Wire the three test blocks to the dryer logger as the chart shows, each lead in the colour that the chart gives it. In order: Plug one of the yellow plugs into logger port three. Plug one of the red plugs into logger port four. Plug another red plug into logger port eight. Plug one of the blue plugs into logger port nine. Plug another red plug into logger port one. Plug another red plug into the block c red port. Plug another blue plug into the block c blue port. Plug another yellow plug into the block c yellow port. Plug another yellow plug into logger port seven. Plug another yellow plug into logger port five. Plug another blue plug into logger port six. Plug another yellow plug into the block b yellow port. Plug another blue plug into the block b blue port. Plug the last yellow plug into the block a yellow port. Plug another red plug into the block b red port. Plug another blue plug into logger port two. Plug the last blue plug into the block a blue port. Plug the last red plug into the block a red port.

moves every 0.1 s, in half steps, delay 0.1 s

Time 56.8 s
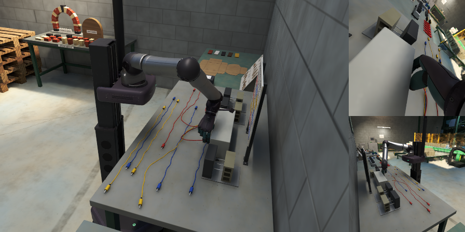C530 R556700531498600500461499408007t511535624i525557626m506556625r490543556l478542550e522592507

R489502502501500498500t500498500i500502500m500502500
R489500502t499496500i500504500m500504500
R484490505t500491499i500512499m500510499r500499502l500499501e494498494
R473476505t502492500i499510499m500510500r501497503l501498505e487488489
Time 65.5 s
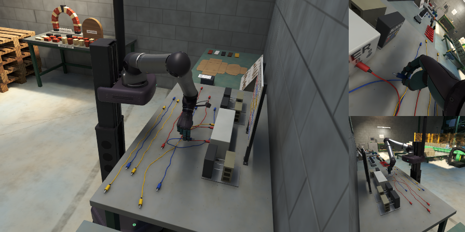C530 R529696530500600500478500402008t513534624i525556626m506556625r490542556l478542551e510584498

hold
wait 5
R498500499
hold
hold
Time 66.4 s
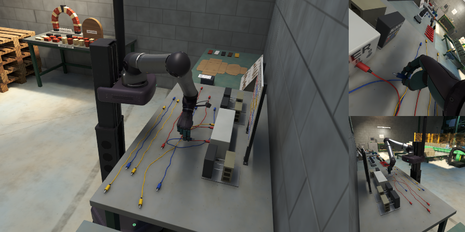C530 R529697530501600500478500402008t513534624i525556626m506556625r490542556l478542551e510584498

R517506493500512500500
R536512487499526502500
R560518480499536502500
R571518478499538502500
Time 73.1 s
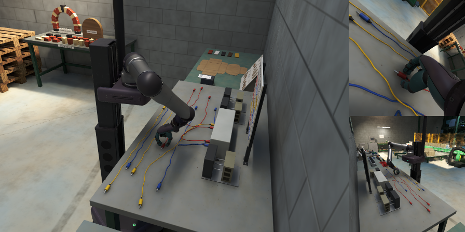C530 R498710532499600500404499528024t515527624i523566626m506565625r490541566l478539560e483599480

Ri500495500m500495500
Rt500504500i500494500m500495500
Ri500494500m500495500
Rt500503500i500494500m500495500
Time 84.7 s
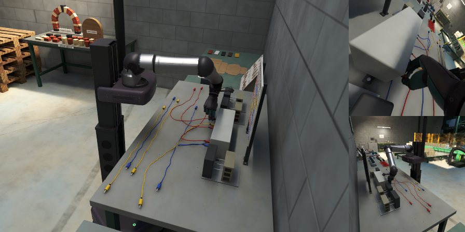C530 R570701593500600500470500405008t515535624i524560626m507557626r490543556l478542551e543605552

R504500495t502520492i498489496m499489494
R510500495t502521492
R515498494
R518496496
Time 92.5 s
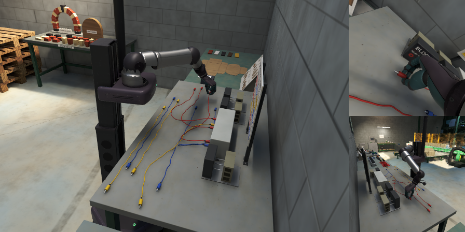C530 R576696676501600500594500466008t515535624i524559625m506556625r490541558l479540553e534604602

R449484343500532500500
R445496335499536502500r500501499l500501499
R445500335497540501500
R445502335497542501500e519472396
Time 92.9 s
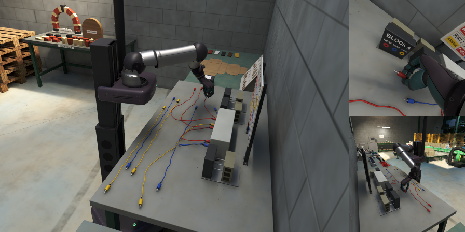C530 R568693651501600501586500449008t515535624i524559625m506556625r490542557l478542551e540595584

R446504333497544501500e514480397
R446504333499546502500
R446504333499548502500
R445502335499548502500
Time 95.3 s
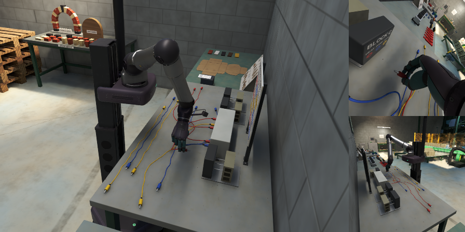C530 R522697506500600500478500402008t515535624i524559625m506556625r490543556l478542551e498571495

hold
hold
hold
hold
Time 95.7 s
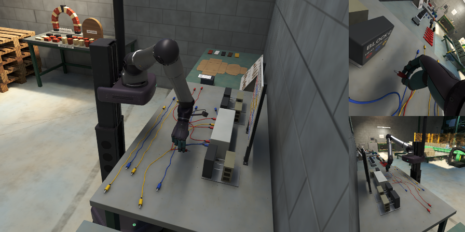C530 R522697506500600500478500402008t515535624i524559625m506556625r490543556l478542551e498571495

hold
hold
R499498504
hold
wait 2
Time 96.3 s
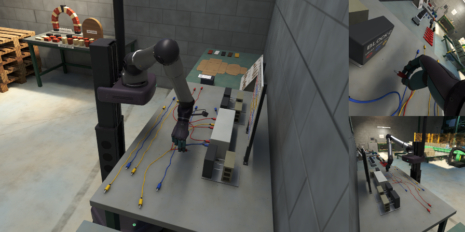C530 R522696506500600500478500402008t515535624i524559625m506556625r490543556l478542551e498571495

hold
R516506497500504500500
R537514492500508500500
R560518485500510500500
R572518481500510500500e527534501
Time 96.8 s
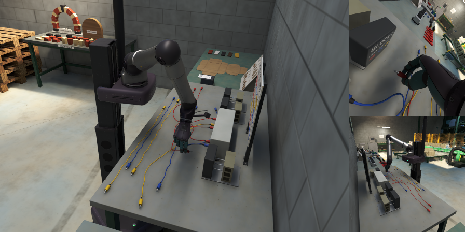C530 R527698505500600500475500403008t515535624i524559625m506556625r490543556l478542551e501573496

R572514481500508500500
R563508482500506500500
R549504485
R537500490
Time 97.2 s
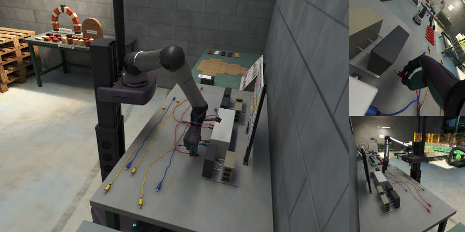C530 R539700501500600500470500404008t515535624i524559625m506556625r490543556l478542551e504578496

R527500495
R520498496
R512498496
hold
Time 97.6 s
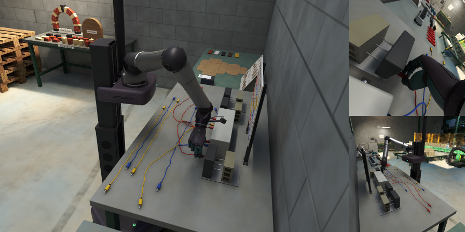C530 R543701500500600500470500404008t515535624i524559625m506556625r490543556l478542551e506579497

hold
hold
R504500499t502519493i498490497m499492496
R511498498t502520493m499491496
R516498497
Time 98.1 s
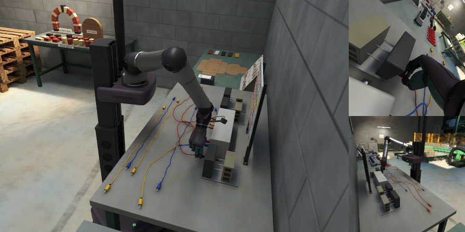C530 R544701500500600500470500404008t514535624i524559626m506556625r490543556l478542551e506579497

R520496498t503521492
R519496500
R522496499
R524494498
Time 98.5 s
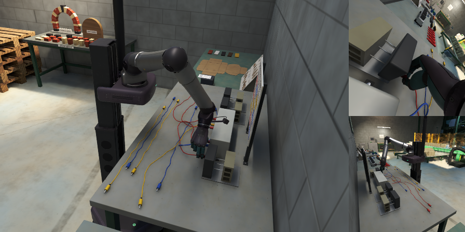C530 R546700500499600500470500405008t513536624i524560626m505556626r490543556l478542551e507579498

R526494498
R525496500
hold
hold
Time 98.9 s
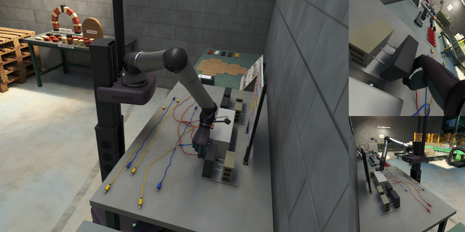C530 R547700499499600500470500405008t512536624i524560626m505557626r490543556l478542551e508580498

hold
R504500501t505517494m500491495
R490502503t504507498i499496498m501498498r500499504l500500502
R490502503t503495500i500504499m501506499r500498508l501497505
R490500503t502491501i500506500m501509500r500499506l501497507
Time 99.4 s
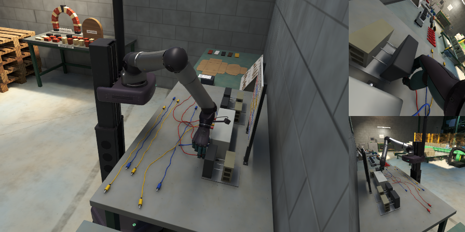C530 R547700499500600500470500405009t513536624i524561626m506558625r490542558l478542552e507579498

R485488506t501490501i500506500m501509500
R473476505t500494500r500500502l500500504e480480495
R453458501t500498500i500501500m500502500r500499503l500500502e461460491
R434450490500504500500r500500502
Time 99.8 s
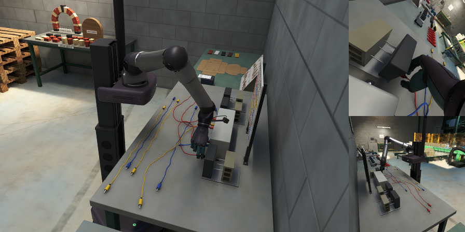C530 R544698500500600500471500404026t515527624i524567626m507567625r490541564l479539559e504576497

R417450469500522500500m500499500r500500502
R411462450500544500500
R413476434500564500500
R417488427499576502500
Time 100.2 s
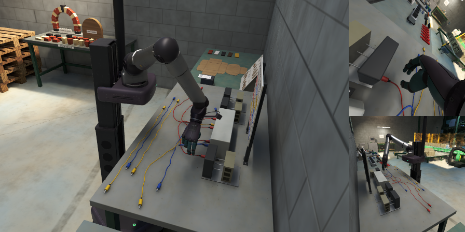C530 R531691494500600500456500410025t515527625i524567626m507566625r490541566l479539560e493568494

R424494425499582502500e445510468
R430498427500584500500
R433498430500586500500
R435500431500584500500
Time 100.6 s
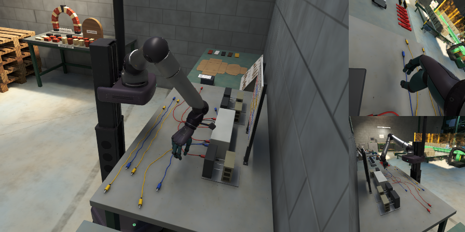C530 R518690481500600500419500441025t515527625i524567626m507566625r490541566l479539560e484570489

R435502431500584500500
R432504428500584500500
R431512425500582500500
R431522425500578500500
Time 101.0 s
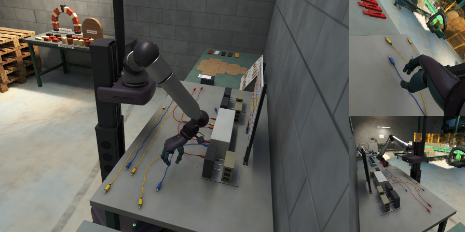C530 R507690469500600500401500487025t515527625i524567626m507566625r490541566l479539560e476574485

R439540437500564500500
R453554452500548500500
R473556474500528500500
R487548489500514500500
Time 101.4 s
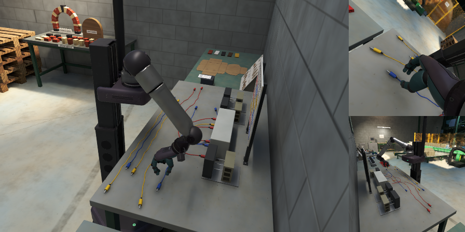C530 R498697458500600500403500524025t515527625i524567626m507566625r490541566l479539560e471584480

R496530499
R497514501
hold
hold
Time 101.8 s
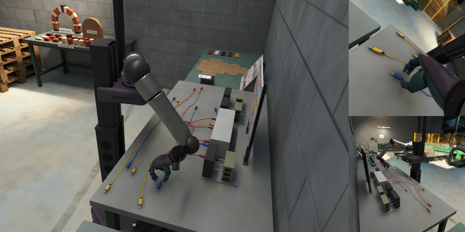C530 R497703457500600500404500527025t515527625i524567626m507566625r490541566l479539560e471587479

hold
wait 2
R499512502
R497526501498502499500
R497534501
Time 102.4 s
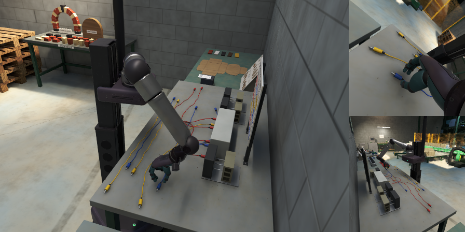C530 R497705457500600500404500528025t515527625i524567626m507566625r490541566l479539560e472588479

R497534503
R499524504
R499516504
R499508502
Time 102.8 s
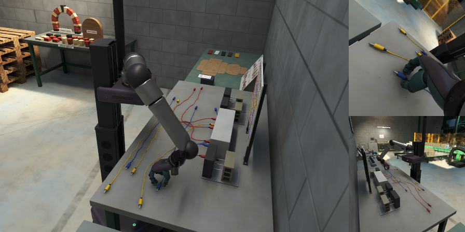C530 R496709457500600500404500528025t515527625i524567626m507566625r490541566l479539560e473592478

hold
hold
Rt500505500i500494500m500495500
hold
Rt501506500i500494500m500495500
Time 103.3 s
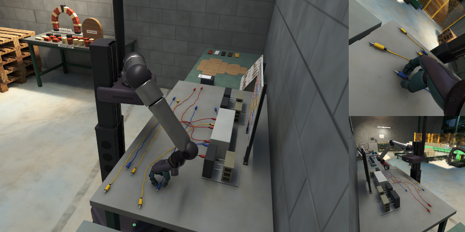C530 R497710457500600500404500528019t514529625i524563626m507563625r490541566l479539560e473592478

Rt501506500i500494500m500495500
Rt501506500i500494500m500495500
Rt500507499i500493499m500495500
Rt500502499i500499499m500495500
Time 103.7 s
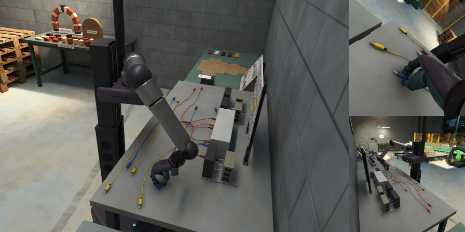C530 R497710457500600499404500528011t515532625i524558626m507557625r490541566l479539560e473592478

Rm500495500
Rt501505499i499497499m500499500
Rt501512497i499493498m499498498r500500499l500500499
Rt502519495i498490498m499496497r500500497l501500497
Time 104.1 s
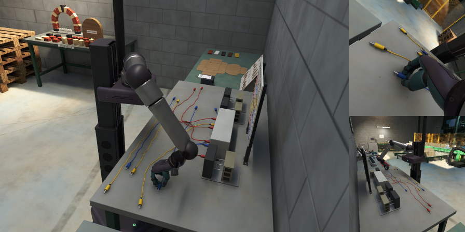C530 R497710457500600500404500528010t514532625i524557626m507555626r490541566l479539559e473592478

Rt502522493i498490497m499493496
Rr500500497
R499494504i498490496m500492496r500500497l501501497
R499486504
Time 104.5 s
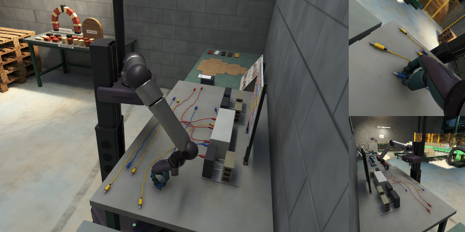C530 R497710457500600500404500528008t514533625i524556626m506555625r490540563l479539556e473592478

R499474502r500500497
R499464502r500500497l500500498
R500456506500492500500
R501452509500482500500i497490496r500501497l500500498
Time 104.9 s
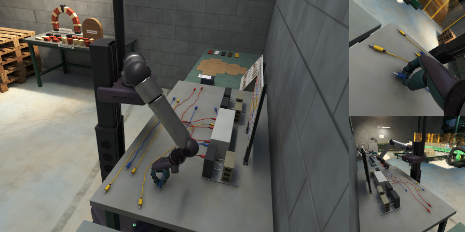C530 R497705457500600500404500527008t514533625i525556626m507555625r491540559l479540553e472588479

R508452520500470500500
R513454530500458500500e501452515
R521460543500446500500r499501498l500501499
R527470552500436500500
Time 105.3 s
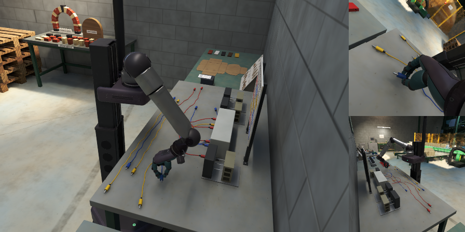C530 R499697461500600500400500505008t514533625i524556626m507555625r490541557l479540552e472579482

R533480558500428500500
R533488562500420500500
R535492565500416500500r500501500l500501500
R533498564500416500500
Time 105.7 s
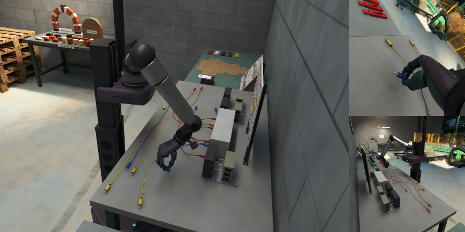C530 R505694471500600500408500460008t513533625i524556626m507555625r490542556l478541551e477572486

R535502565500416500500e535476523
R535504565500416500500e531484519
R537504570500414500500e534488518
R538506573500416500500e538488519
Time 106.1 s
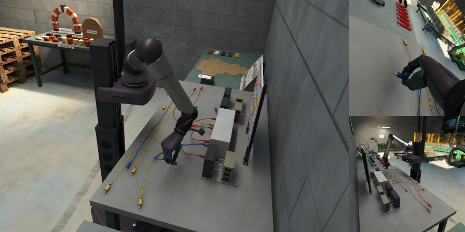C530 R511695482500600500439500421008t513533625i524556626m507555625r490543556l478542551e483569490

R538506573500426500500e538496517
R536506567501438498500e535502514
R530504559500458500500e532506511
R524504546500476500500
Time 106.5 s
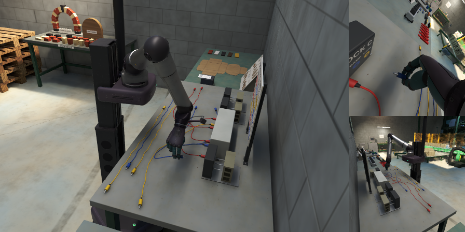C530 R517696494500600500474500404008t513533625i524556626m507555625r490543556l478542551e490568492

R516502529
R506500515501496498500
hold
hold
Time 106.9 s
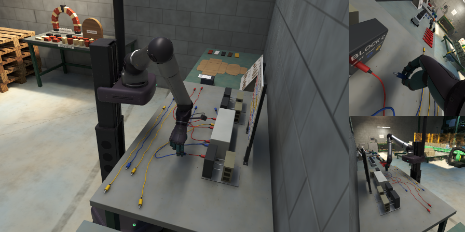C530 R520697497500600500478500402008t513533625i524556626m507555625r490543556l478542551e492569493

hold
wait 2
R517506493500512500500
R537514485499524502500
R558520480499532502500
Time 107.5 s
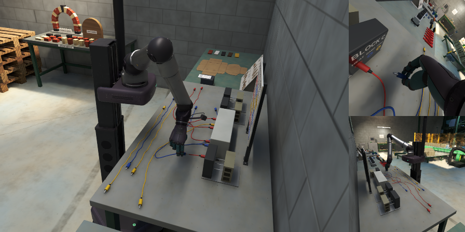C530 R520697497500600500477500403008t513533625i524556626m507555625r490543556l478542551e492570493

R569520477499532502500
R569514477498524499500
R562508481498516499500e527530501
R547502487
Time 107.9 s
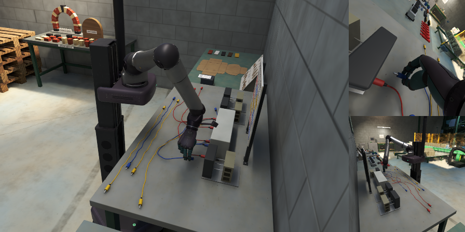C530 R533700493500600500459500409008t513533625i524556626m507555625r490543556l478542551e500577494

R537500492
R528500493
R521498495
R512498496
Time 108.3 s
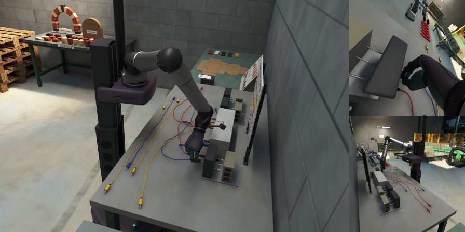C530 R539701491500600499457499410008t513533625i524556626m507555625r490543556l478542551e502579494

hold
hold
hold
R504498499t504523492i498489496m498491496
R510498497
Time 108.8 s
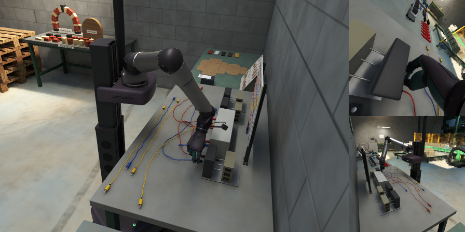C530 R540701490500600499457499410008t513533625i524556626m507555625r490543556l478542551e502579494

R516498497i497488496
R520496498m500490495
R522496499
R521496501
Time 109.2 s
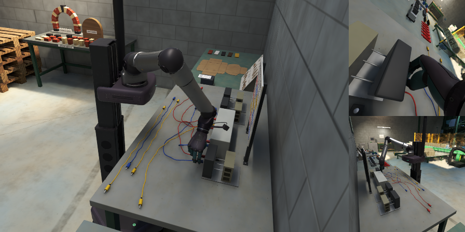C530 R542700490499600499457499410008t512534625i524556626m506556626r490543556l478542551e503580494

R525494500501500498500
R527494501
hold
hold
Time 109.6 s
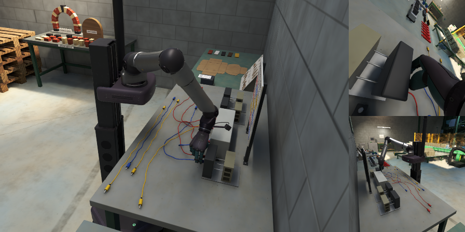C530 R544700490499600500456499410007t511535624i523557627m507556626r490543556l478542551e504580495

hold
R503500503t505517494i499490496m499492496
R492504504t502506499i500496499m500497499
R492504506t500499500i500501500m500501500
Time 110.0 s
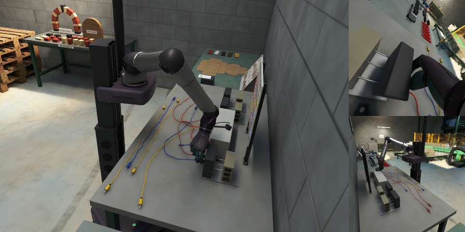C530 R544700490499600499457499410008t512535624i524557627m506557626r490543556l478542551e504580495

R492500506t499497500i499503500m500503500
R485490507t499495500i500505500m500505500
R472476507t501490499i500512499m500510499r500499502l501498502
R448456499500502500500t503494499i499509498r500498506l501497503
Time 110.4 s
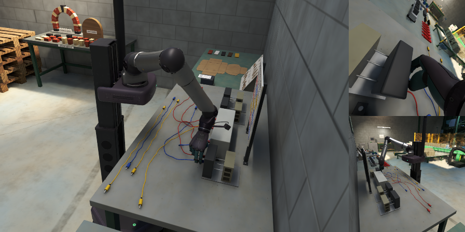C530 R542699491500600500457499410019t511529625i524563627m507562626r490542557l478541551e503578495

R423444484500506500500t503498500i499504499m500505500r500499504l500498505e436442490
R399448455500520500500t502501500r500499503e415444481
R384462426500538500500i501498500m500499500r500500502l500500503
R380478401500556500500t501501500i501498500
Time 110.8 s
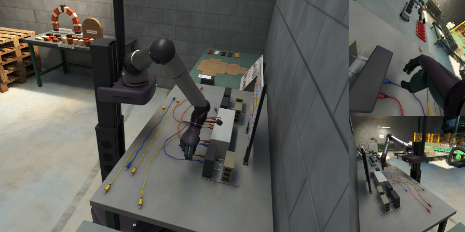C530 R530691486500600499451499413026t514527624i523568626m507567625r490541561l478539556e494570493

R380490389500568500500r500500502l501500502
R380496382500576500500r500500502
R379500378500582500500r500500502l501500502e418518467
R379500378500584500500r500500502l500500502e421530466
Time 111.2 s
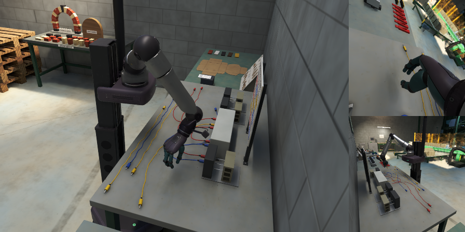C530 R507690464500600500417500444025t515527624i524566625m507567625r490541564l479539558e476568487

R381502379500582500500
R384508384500574500500r500499501
R392518391500566500500
R410538412500552500500
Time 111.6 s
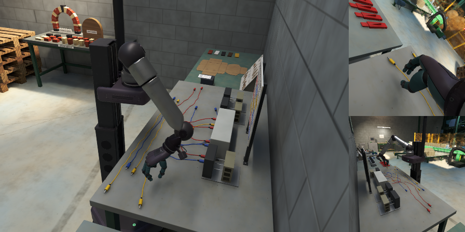C530 R487691444500600500401500487025t515527624i524566625m507567625r490540566l478539560e464575482

R434554435500536500500
R462558464499520502500
R482552485
R494534498
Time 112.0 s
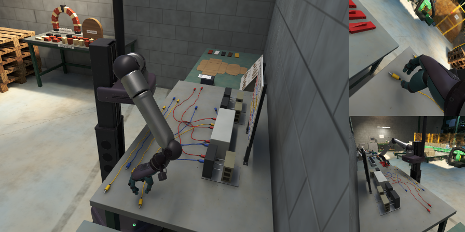C530 R479700435499600501400499503025t515527624i524566625m507567625r490540566l478539560e462586478

hold
hold
hold
hold
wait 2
